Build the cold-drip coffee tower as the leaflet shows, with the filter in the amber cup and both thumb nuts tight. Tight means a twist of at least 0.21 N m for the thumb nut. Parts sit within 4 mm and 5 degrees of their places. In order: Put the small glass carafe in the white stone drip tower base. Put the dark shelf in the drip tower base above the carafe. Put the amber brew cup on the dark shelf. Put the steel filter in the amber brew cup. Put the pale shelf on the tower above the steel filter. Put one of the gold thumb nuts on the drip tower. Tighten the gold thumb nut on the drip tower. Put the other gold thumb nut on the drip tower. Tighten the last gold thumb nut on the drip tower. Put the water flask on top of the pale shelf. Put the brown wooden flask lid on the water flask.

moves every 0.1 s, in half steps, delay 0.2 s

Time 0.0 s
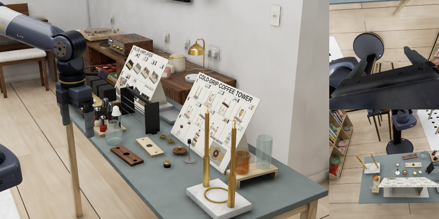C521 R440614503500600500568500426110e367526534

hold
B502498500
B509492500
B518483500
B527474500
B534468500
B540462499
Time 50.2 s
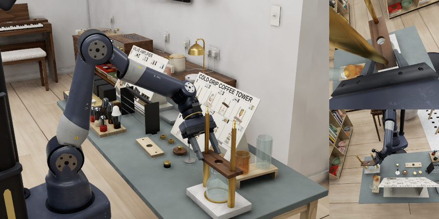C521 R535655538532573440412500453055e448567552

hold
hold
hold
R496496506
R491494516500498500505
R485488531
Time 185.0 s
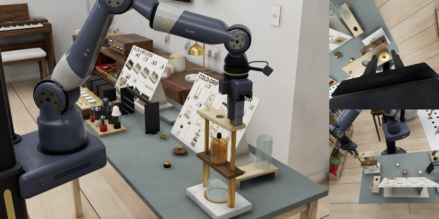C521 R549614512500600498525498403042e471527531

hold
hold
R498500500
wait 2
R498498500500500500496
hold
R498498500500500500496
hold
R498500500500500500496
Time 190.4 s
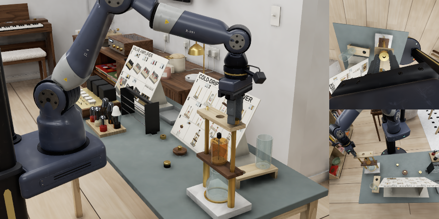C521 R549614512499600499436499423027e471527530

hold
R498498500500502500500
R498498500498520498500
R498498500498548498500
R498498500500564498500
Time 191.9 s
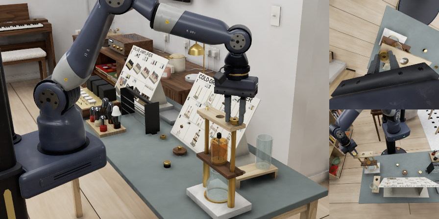C521 R548615512499600499411500546027e471527531

R498498500498568498500
R498498500498566498500
R498498500498548498500
R498498500500522498500
hold
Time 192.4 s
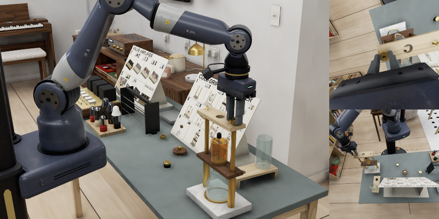C521 R548615512499600499455501589027e471527530

hold
R498498500500500500515
hold
hold
hold
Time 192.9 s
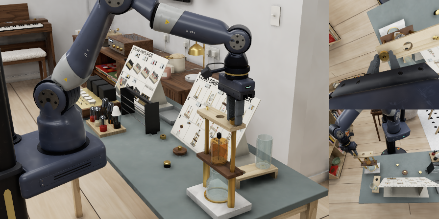C521 R548614512500600499459501591033e471527530

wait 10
R498500500500492500500
R498500500500470500500
R498498500500448500500
R500498500500440500500
R500498500500438502500
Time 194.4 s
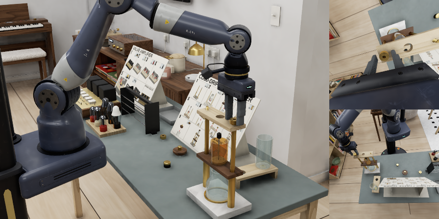C521 R548615512500600499450501587042e471527530

R498500500500438502500
R498500502500438500500
R498498502500438500500
R498498500500438500500
R498498500500440500500
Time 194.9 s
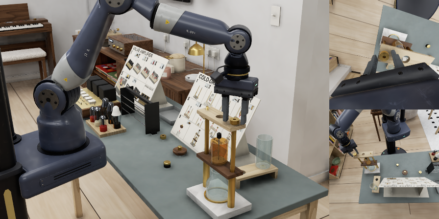C521 R548615512499600499411500545042e471527531

R498500500500440502500
R500500500500438502500
R500500500500438502500
R498498500500438500500
R498498500500438500500
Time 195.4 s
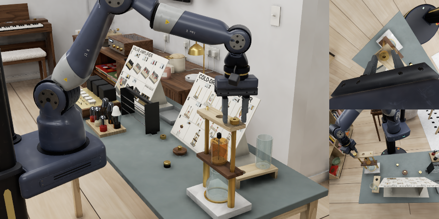C521 R549615512499600499401499489042e471527531

R498498500500440500500
R498498500500438502500
R498498500500438502500
R498500500500438502500
R498500500500438500500
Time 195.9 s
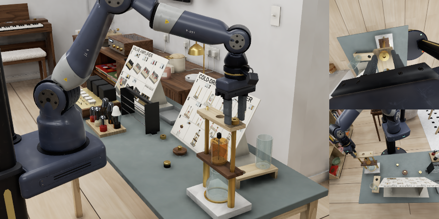C521 R549614512499600498423498436042e471527531

R498500500500438500500
R498498500500438500500
R500498500500438502500
R500498500500438502500
R498500500500440500500
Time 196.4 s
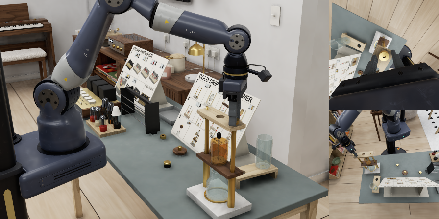C521 R549615512500600498471498404042e471527531

R498500500500438500500
R498498500500438502500
R500498500500446502500
R498498500500470500500
R498500500500490500500
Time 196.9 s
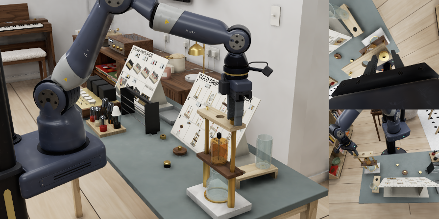C521 R549615512500600498528498404042e471527531

hold
hold
R498498502
hold
hold
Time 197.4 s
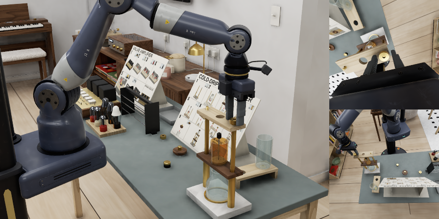C521 R549615512500600498541498409042e471527531

hold
R498498500500500500496
hold
R498498500500500500496
hold
R498500500500500500496
